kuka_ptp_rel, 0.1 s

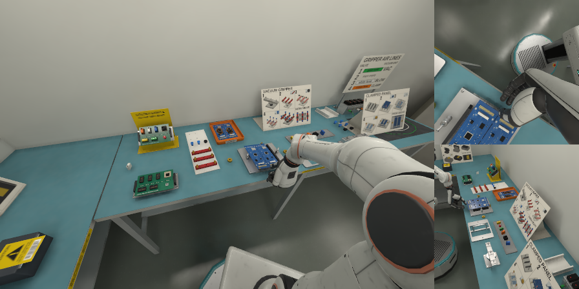R joints -1 2 124 -6 52 130, 563 46 50, 63 40 -67, -57 -36 -74, 17, tips 21 48 176, 33 86 178, 9 85 178, -14 57 94, -30 56 84. Torso joints 473. Base. Head 18 42. Camera 20 183 667, 70 23 -67, 31 -95 0

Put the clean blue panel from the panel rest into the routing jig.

PTP_REL {A1 0.21, A2 0.28, A3 -0.22, A4 0.57, A5 0.21, A6 -0.60}
GRIP(16.8)
